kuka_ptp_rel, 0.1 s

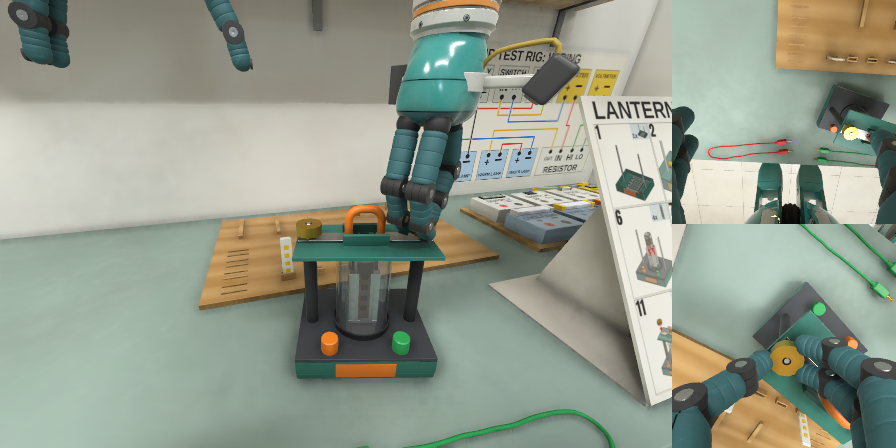R joints 107 65 -98 114 103 -71 -56, 407 -175 975, 0 0 -100, -55 84 0, 15, tips 0 -16 145, 12 16 146, -12 15 146. L joints 107 38 -69 73 -78 102 -30, 504 54 1121, 0 0 -100, 0 -100 0, 126, tips 0 75 145, 12 -74 147, -12 -74 147. Torso joints 486. Base. Head -16 24. Camera 197 -26 1077, 88 -25 -41, -27 -96 0

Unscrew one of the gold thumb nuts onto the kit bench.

R: PTP_REL {A1 -1.15, A2 -0.03, A3 1.51, A4 -0.25, A5 -0.35, A6 -0.94, A7 -12.93}
R: GRIP(0.4)
L: PTP_REL {A1 0.02, A2 -0.03, A3 -0.01, A4 -0.10, A5 -0.01, A6 0.01, A7 -0.06}
